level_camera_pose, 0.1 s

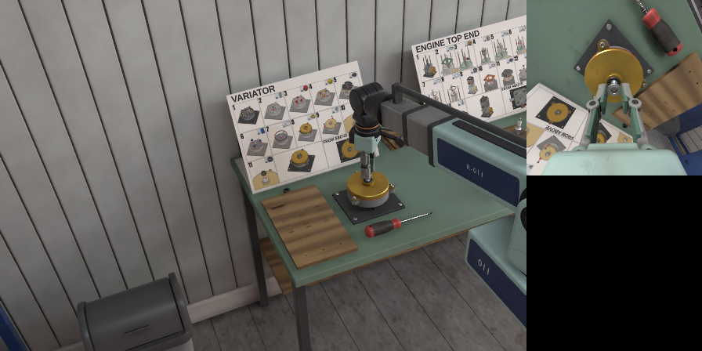R 179 1017 1280, 0 100 0, -43 0 -90, 23. Base. Camera 1120, -7 62 78, 99 11 0
R545754570500600500457500410023 B500500500

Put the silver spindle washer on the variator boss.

R545756570500600500457500410019
